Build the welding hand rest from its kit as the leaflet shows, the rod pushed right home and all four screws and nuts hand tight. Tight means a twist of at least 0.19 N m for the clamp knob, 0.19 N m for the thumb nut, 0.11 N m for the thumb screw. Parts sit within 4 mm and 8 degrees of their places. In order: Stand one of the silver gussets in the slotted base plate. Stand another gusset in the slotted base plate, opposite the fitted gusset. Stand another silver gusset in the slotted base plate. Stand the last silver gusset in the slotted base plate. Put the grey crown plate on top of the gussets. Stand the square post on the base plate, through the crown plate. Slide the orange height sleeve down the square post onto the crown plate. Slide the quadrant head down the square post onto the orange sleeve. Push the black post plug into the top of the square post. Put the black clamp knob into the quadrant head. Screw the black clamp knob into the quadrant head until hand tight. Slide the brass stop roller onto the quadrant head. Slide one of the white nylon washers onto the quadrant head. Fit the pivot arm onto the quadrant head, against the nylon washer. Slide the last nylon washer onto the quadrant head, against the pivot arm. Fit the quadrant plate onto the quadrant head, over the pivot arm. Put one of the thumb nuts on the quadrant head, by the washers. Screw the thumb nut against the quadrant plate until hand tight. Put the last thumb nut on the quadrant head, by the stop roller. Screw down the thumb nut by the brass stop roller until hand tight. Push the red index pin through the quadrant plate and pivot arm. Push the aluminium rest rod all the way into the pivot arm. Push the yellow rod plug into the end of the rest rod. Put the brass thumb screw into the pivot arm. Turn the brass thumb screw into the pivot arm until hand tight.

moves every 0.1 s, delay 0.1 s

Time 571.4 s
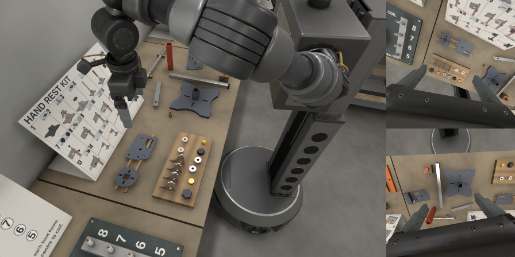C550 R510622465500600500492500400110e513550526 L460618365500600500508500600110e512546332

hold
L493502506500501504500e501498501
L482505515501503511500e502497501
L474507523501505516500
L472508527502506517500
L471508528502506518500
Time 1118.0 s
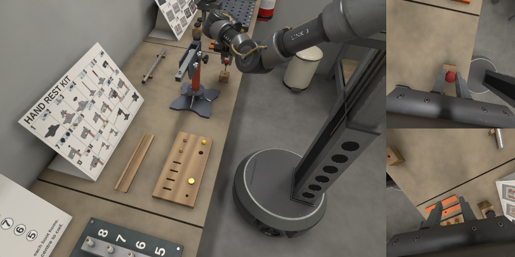C550 R517655546500600500413500549040e566549555 L537669491508595529595502468023e547610414

L505487490518501502500
L504487488518500504500
L502487487517500506500
L501487487516500508500
L499487485515499509500
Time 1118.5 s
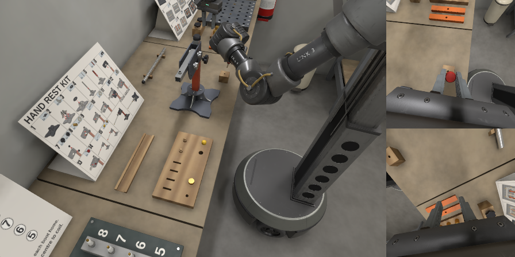C550 R517655546500600500413500549040e566549555 L539663486502584555594517469023e550621392

L497487482515498511500
L495486479514498512500
L495486476513498513500
L494486473511498514500
L494486469510497515500
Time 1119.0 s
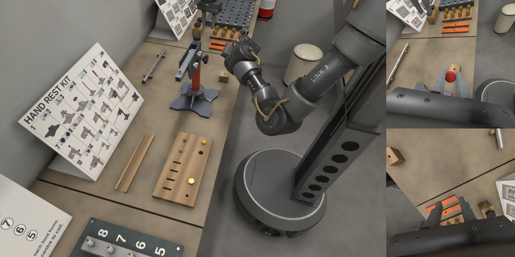C550 R517655546500600500413500549040e566549555 L537656477487568572589540478023e559628369

L493486468510496516500
L493485467509496517500
L493485466507496517500
L492483465506495517500
L491481465505495517500
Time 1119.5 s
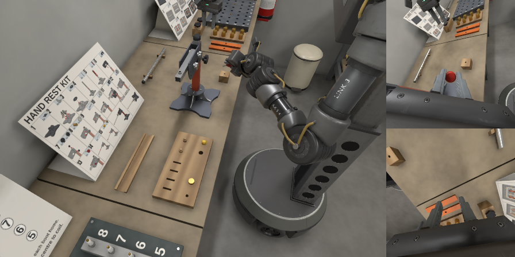C550 R517655546500600500413500549040e566549555 L535649461467552579576564489023e575629347

L488479464505494517500
L485478463504494517500
L483477462503494517500
L481476462502494517500
L481478463501493517500
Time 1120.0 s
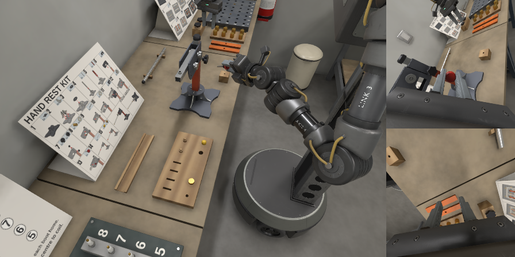C550 R517655546500600500413500549040e566549555 L528638443448535578555583500023e589626332

L481479465500493516500
L482479468499493516500
L482478470499492517500
L482481472499491517500
L482483474498491516500
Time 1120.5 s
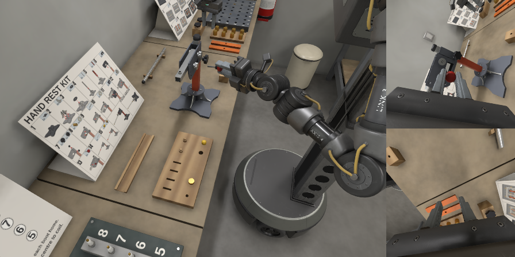C550 R517655546500600500413500549040e566549555 L519628427432519571530595504023e597621323

L482487481497491515500
L483491488497491515500
L484495494497491514500
L485496496496491513500
L490497498497494508500
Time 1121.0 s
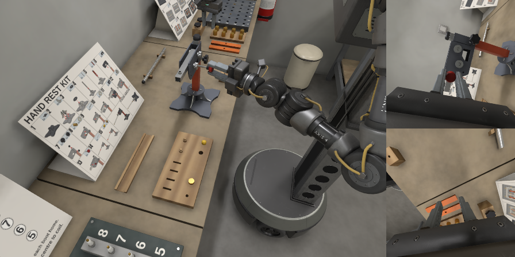C550 R517655546500600500413500549040e566549555 L511623420419503559505600501023e603624326

hold
hold
hold
hold
L499500501
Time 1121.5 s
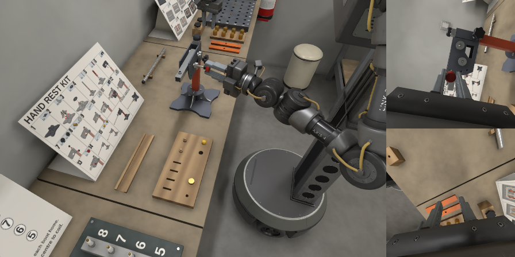C550 R517655546500600500413500549040e566549555 L509622419417500556500600499023e605626330

L497501502
L496502503
L496502502
L496502502
L496501501
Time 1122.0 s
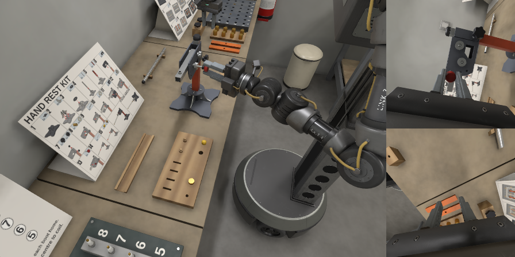C550 R517655546500600500413500549040e566549555 L508623420417500556500600500023e603626331

L497501501
hold
hold
hold
hold
hold
hold
hold
hold
L500499500
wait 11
L500499500
L499498500
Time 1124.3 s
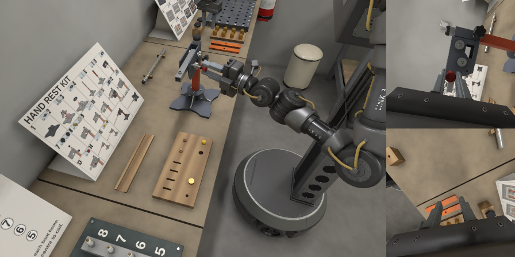C550 R517655546500600500413500549040e566549555 L506623420417500556500600499023e602626331

L498498501
hold
L499500501
L499500501
L498499501
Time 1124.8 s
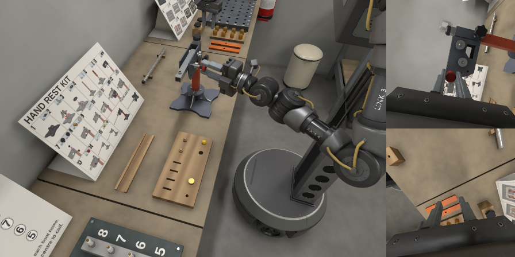C550 R517655546500600500413500549040e566549555 L506623421417500556500600499023e602627332

hold
L498499500
L498499501500500501500
hold
hold
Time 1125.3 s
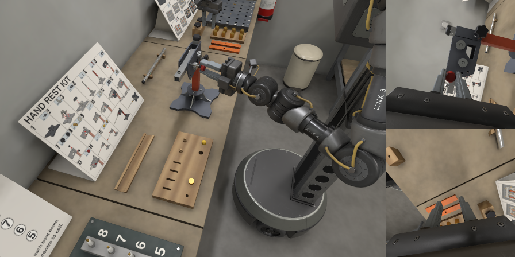C550 R517655546500600500413500549040e566549555 L505623421417500556500600499023e601627332

L500500500
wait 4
L499500500
hold
hold
hold
L500501500
hold
L501501500
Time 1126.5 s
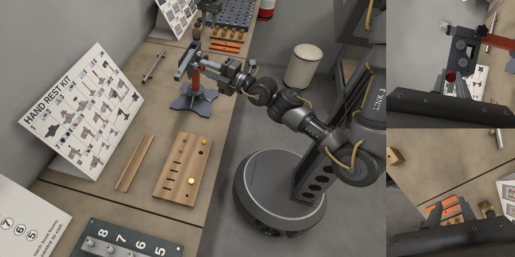C550 R517655546500600500413500549040e566549555 L505623421417500556499600499023e601627332

hold
hold
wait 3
L499500500
L497500500
L496500501
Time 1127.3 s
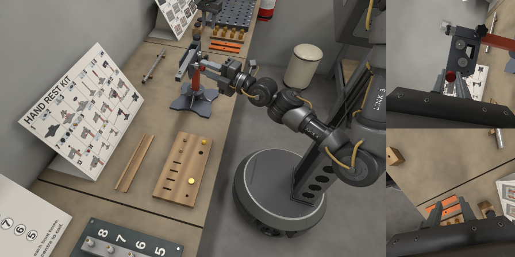C550 R517655546500600500413500549040e566549555 L505623421417500556499600499023e601627332

L497500501
L497500501
L497500501
L497499501
L497499501
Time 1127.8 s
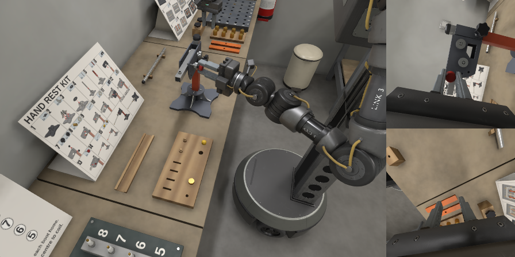C550 R517655546500600500413500549040e566549555 L503623422417500556499600499023e599627333

hold
hold
hold
L498500500
L497500501
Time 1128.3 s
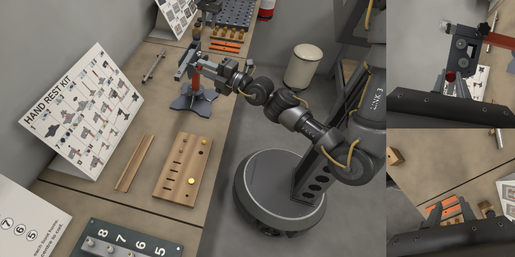C550 R517655546500600500413500549040e566549555 L503623422417500556499600499023e599627333

L496500501
L496500502
L495500502
L495500502
L495501502
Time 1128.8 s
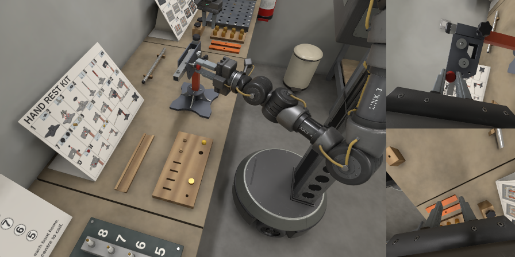C550 R517655546500600500413500549040e566549555 L501623422417500556499600499023e598628334

L494501502
hold
hold
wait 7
L499501500500500500500
L499501500501500501500
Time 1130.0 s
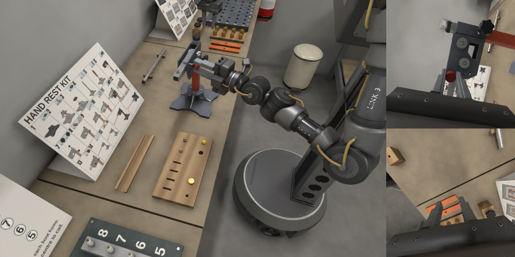C550 R517655546500600500413500549040e566549555 L500623423417499556499600500023e596628334

hold
hold
hold
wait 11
L498501500500501500500
L497501500500502500500
